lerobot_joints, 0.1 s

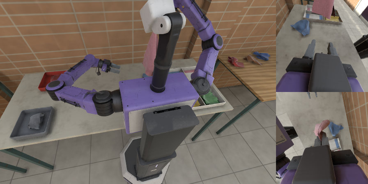R joints 119 40 110 88 -10 -137 36, 450 -133 1312, 13 32 -94, 98 -21 6, 6. L joints 79 62 94 96 -7 -78 -64, 487 138 1018, -17 -90 -40, -98 19 -1, 44. Torso joints 754. Base. Camera -306 190 1667, 63 -17 -76, -23 -97 3
{"right_j1.pos": 118.8, "right_j2.pos": 40.2, "right_j3.pos": 110.5, "right_j4.pos": 88.2, "right_j5.pos": -9.6, "right_j6.pos": -137.3, "right_j7.pos": 35.9, "right_grip.pos": 7, "left_j1.pos": 78.5, "left_j2.pos": 61.7, "left_j3.pos": 93.6, "left_j4.pos": 95.6, "left_j5.pos": -6.7, "left_j6.pos": -78.4, "left_j7.pos": -64.5, "left_grip.pos": 47, "t1.pos": 754.3, "forward.pos": 0.0, "left.pos": 0.0, "turn_left.pos": 0.0}

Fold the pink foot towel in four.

{"right_j1.pos": 118.8, "right_j2.pos": 40.2, "right_j3.pos": 110.5, "right_j4.pos": 88.2, "right_j5.pos": -9.6, "right_j6.pos": -137.3, "right_j7.pos": 35.9, "right_grip.pos": 6, "left_j1.pos": 77.2, "left_j2.pos": 61.6, "left_j3.pos": 93.6, "left_j4.pos": 95.1, "left_j5.pos": -5.4, "left_j6.pos": -78.5, "left_j7.pos": -66.3, "left_grip.pos": 47, "t1.pos": 754.4, "forward.pos": 0.2, "left.pos": 0.0, "turn_left.pos": 0.0}
